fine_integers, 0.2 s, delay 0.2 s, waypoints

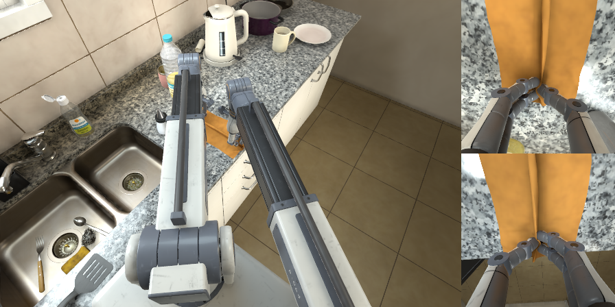R 476 354 918, 1 0 -100, 100 -2 1, 0, tips 0 -8 146, 12 5 147, -12 5 147. L 482 547 918, 1 0 -100, -100 2 -1, 0, tips 0 7 146, 12 -6 148, -12 -5 148. Camera 18 44 1634, 46 34 -82, 60 -80 0
47626,35358,91811,22339,21979,160,0,0,-798,14628,1151,496,14742,-1152,520,14738,48176,54748,91810,-21955,22328,-120,0,0,710,14627,1151,-578,14758,-1152,-538,14762

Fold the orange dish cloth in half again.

47712,35314,94300,22193,22004,142,96,0,-239,14438,1151,8,14557,-1151,33,14557,48232,54718,94314,-21967,22344,-113,59,0,105,14407,1151,-257,14670,-1151,-120,14596
